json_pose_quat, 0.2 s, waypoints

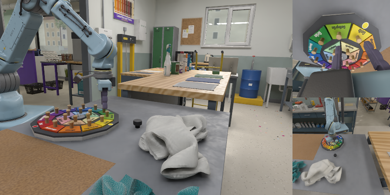R 561 -144 87, 0 0 -100, 32 -95 0, 50. Base. Camera 734 -825 268, -2 97 -23, 100 3 3
{"arm": {"position": [0.561, -0.144, 0.087], "rotation": [0.000, -0.987, -0.162, 0.002], "gripper": 0.050}, "base": [0.000, 0.000, 0.000]}

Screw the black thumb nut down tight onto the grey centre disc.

{"arm": {"position": [0.666, -0.152, 0.074], "rotation": [0.002, -1.000, 0.022, 0.001], "gripper": 0.042}}
